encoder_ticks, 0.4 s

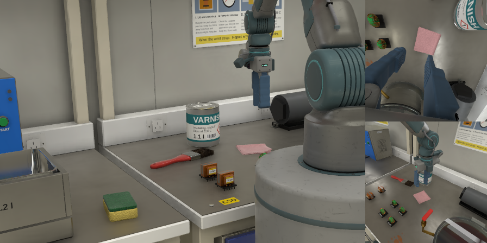R joints -26 35 96 0 48 91, 552 252 154, 1 0 -100, 90 43 1, 46. Torso joints 190. Camera -1033 0 490, 93 29 -24, 29 -95 -4
1753,2451,3143,2044,2590,3081,46,190

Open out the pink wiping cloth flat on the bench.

1753,2446,3141,2044,2596,3082,46,147
